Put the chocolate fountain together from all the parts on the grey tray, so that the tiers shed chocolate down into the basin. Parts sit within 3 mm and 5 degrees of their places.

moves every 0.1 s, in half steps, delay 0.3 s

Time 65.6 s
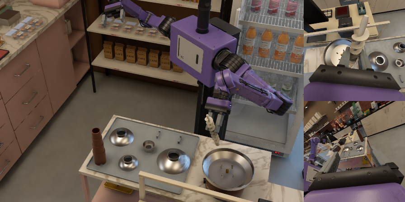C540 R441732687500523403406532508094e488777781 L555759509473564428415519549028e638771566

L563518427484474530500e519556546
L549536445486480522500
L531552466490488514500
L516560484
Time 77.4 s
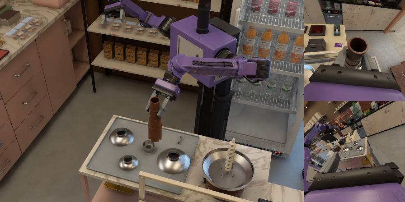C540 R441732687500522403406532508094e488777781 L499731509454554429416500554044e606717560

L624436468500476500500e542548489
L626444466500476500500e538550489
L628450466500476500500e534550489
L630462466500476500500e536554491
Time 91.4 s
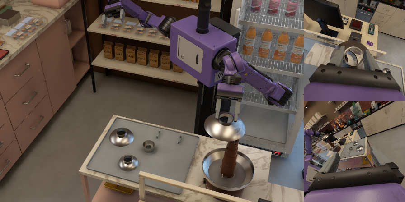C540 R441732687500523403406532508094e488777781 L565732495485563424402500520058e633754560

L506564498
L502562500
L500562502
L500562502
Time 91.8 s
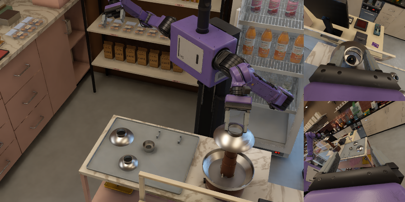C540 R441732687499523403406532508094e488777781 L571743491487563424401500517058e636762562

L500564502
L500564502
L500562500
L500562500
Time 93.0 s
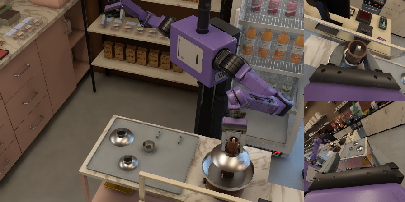C540 R441732687499523403406532508094e488777781 L571768491487563424401500517058e641775570

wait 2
L500500500
L500504500
L500510502
L500512502
L500514502
L500514500
L500514500
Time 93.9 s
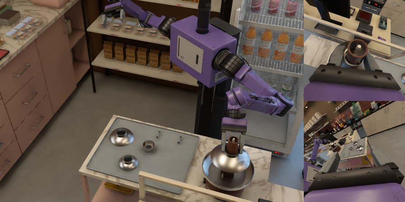C540 R441732687499523403406532508094e488777781 L571769491487563424401500517058e641775570

L500512500
L500512502
L500512502
L500514500
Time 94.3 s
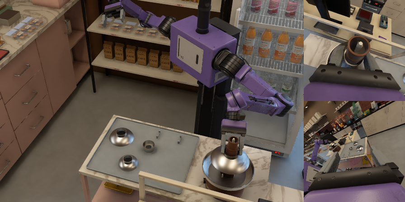C540 R441732687499523403406532508094e488777781 L571772491487563424401500517058e641776571

L500514500
L500514500
L500514500
L500514500
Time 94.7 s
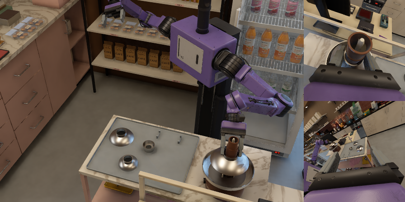C540 R441732687499523403406532508094e488777781 L571774491487563424401500517058e642777571

L500514500
L500514502
L500514502
L500512500
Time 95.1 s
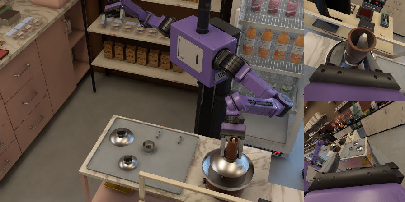C540 R441732687499523403406532508094e488777781 L571776491487563424401500517058e642778572

L500512500
L500512500
L500514502
L500510502
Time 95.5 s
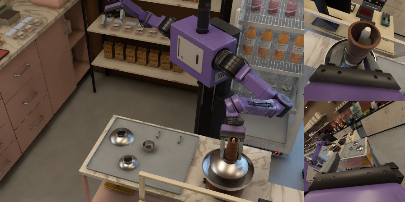C540 R441732687499523403406532508094e488777781 L571779491487563424401500517058e642779573

L500506502
hold
L500500500
hold
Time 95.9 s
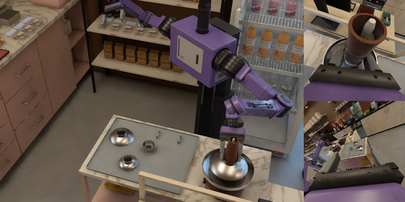C540 R441732687499523403406532508094e488777781 L571781491487563424401500517058e643780574

hold
L500500500500500500528
hold
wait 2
L500500500
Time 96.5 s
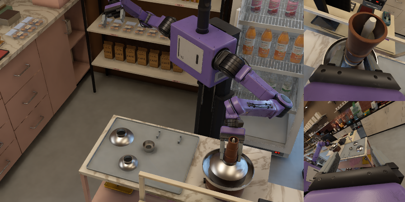C540 R441732687499523403406532508094e488777781 L571781491487563424401500517072e643780574

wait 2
L504494524
L507488550
L505480584500502500500
L496476604500504500500
L464478607500512500500
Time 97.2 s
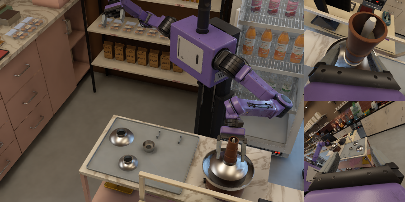C540 R441732687499523403406532508094e488777781 L571781493487563424401500517086e644781576

L429486599500518500500
L401492585500524500500
L387498578500526500500
L383498574500528500500
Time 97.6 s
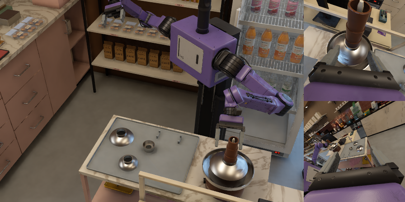C540 R442732687499522403406532508094e488777781 L568777510484563424402500521086e645782578

L381496574500530502500
L379496574500530502500
L379496574500530502500
L381498576500530500500
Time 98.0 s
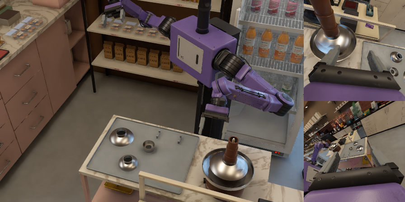C540 R441732687499523403406532508094e488777781 L552776521475562426405500533086e642776572

L383498578500530500503
L383498578500530502500
L383498578500530502500
L383500578500530502500
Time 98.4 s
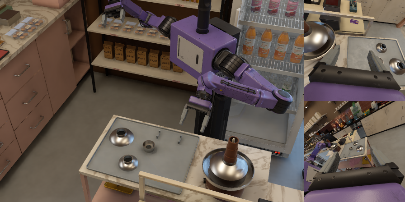C540 R441732687499523403406532508094e488777781 L530776535461562432413500550087e631756558

L383502576500532502500
L383508574500532502500
L383512572500532502500
L387524568502532502500
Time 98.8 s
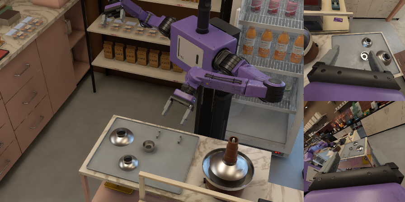C540 R441732687499523403406532508094e488777781 L510775548450561439423500563089e615735554

L389534564502532502500
L397548556500532502500
L403558545500530502500
L413572535500530502500
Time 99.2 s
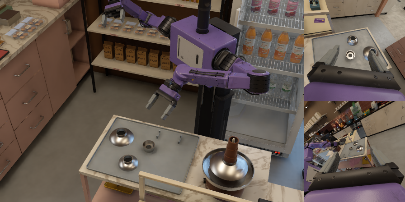C540 R441732687499523403406532508094e488777781 L491778559440561448435500576089e597727553

L422580527500528502500
L430588521500526502500
L436590517500526502500
L444584515500522502500
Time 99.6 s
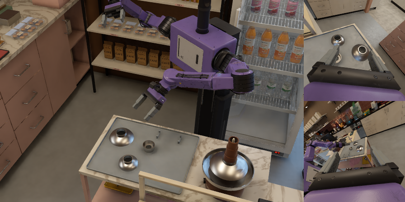C540 R441732687499523403406532508094e488777781 L475788567432560459449500586089e582730552

L452570513500520500500
L470546508
hold
L496508502
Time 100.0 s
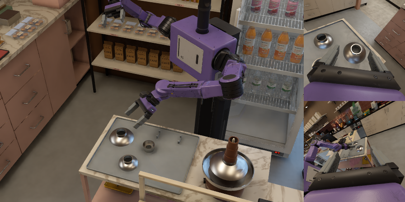C540 R441732687499523403406532508094e488777781 L464802569426560469461500592089e573737552

hold
hold
hold
hold
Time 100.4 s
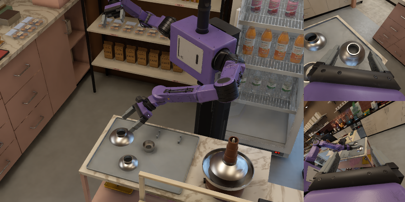C540 R441732687499523403406532508094e488777781 L461807570425560472464500593089e571739552

L486514494500500500490
L472528488500500502484
L462538485
L460540485
L464536487
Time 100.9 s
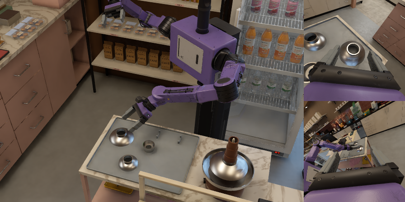C540 R441732687499523403406532508094e488777781 L460808570425560472464500593073e569740552

L470530488
L480520492
L490510496498500500497
hold
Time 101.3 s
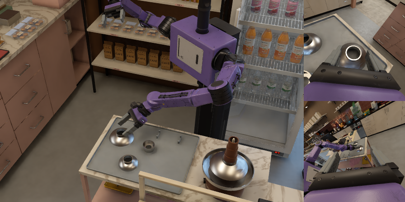C540 R441732687499523403406532508094e488777781 L454814567425560472464500593073e564745553

hold
hold
hold
hold
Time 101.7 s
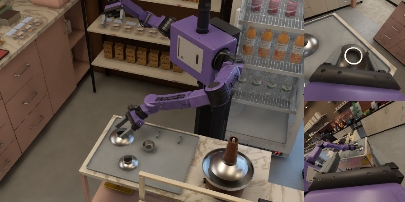C540 R441732687499523403406532508094e488777781 L452816567425559471464500593070e562745554

L500498500500500500460
L500498500500500500460
L500500500500500500460
L500500500502500500490
L500500500502500500490
L500500500500500500490
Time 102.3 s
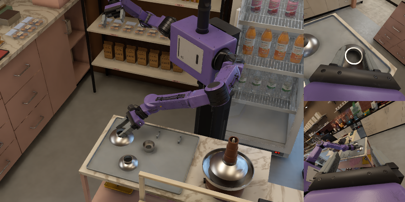C540 R441732687499523403406532508094e488777781 L452816567425559471464500593052e562745554

hold
hold
hold
hold
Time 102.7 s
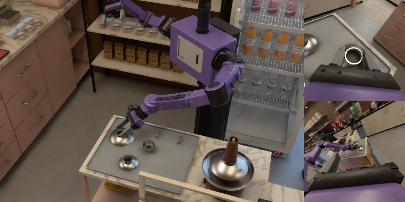C540 R441732687499523403406532508094e488777781 L452816567425559471464500593052e562745554

hold
L502474500
L504448498
L516418490500496500500
L534402479500492500500
L557402463500484500500
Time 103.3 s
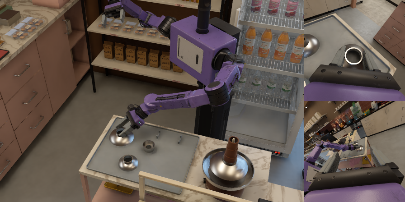C540 R441732687499523403406532508094e488777781 L452813567425559471464500593052e563743554

L577408449500478500500
L589414441500474500500
L595418437500472500500
L597420437500472500500
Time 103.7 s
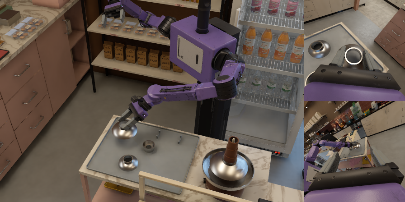C540 R441732687500522403406532508094e488777781 L458799563427559467459500591052e570736553

L597420437500472500500
L597420437500470498500
L597420437500470498500
L597420437500470500500
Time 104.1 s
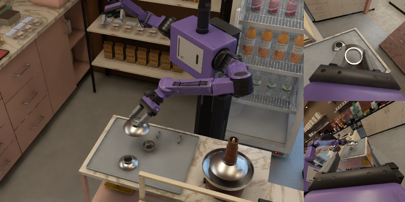C540 R441732687500522403406532508094e488777781 L474785552432559456446500584052e586730552

L597420437500472500500
L599418437500472500500
L599418437500470498500
L599420437500470498500
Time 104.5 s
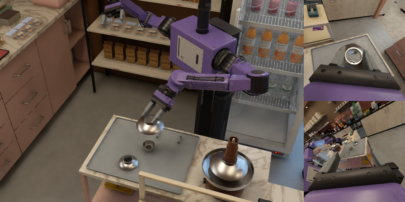C540 R441732687500522403406532508094e488777781 L490772541440559446433500574052e602729553

L597420439500470500500
L599424437500472500500e550542507
L601426436500472500500e540550503
L603430434500472500500
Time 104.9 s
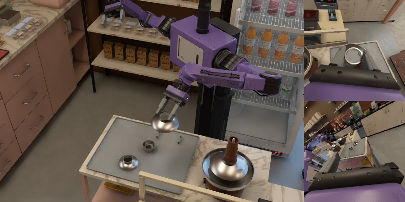C540 R441732687500522403406532508094e488777781 L509756530451559436420500561052e618734556

L605436432500470500500
L607442432500472500500
L609448432500472498500
L609458432500474498500
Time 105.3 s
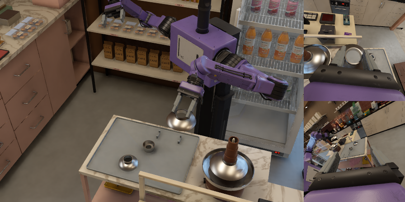C540 R441732687500523403406532508094e488777781 L525744519461559429412500548052e625742557

L611466432500474500500
L611480430500474500500
L613492430500476500500
Re500498500 L611502432500478498500e524548514
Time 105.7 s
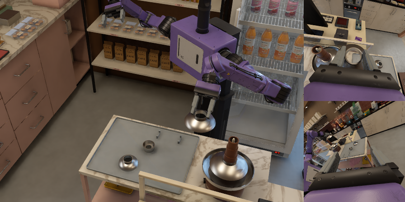C540 R441732687500523403406532508094e488777781 L543737508472559425406500534052e630748558

L607510434500480498500
L589526447500482498500
L567544461500486500500
L540558477
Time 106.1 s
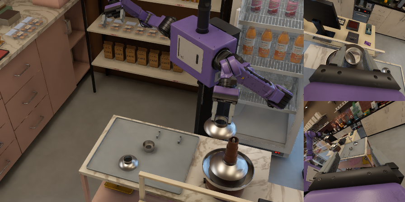C540 R441732687500523403406532508094e488777781 L562736497482560422403500523052e633756560

L518562490
L506562496
L502562500
L500560500
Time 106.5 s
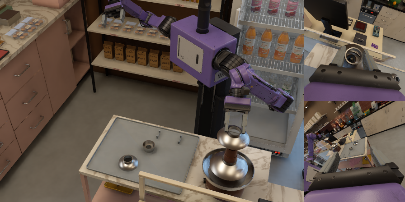C540 R441732687499523403406532508094e488777781 L570744491486560421401500517052e637765563

L500554500
L500538500
hold
L500506502
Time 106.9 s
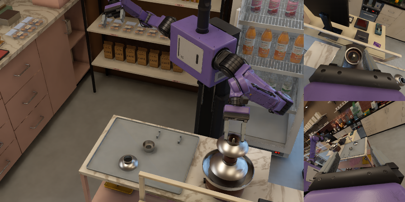C540 R441732687499523403406532508094e488777781 L570755491486560421401500517052e639771566

hold
hold
hold
L500502500
L500506502
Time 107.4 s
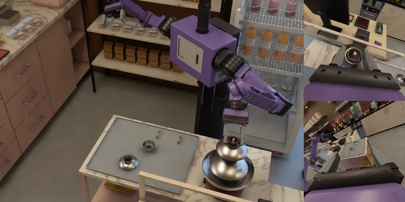C540 R441732687499523403406532508094e488777781 L571757491486560421401500517052e639772567

L500510502
L502512502
L502512500
L500512500
L500514500
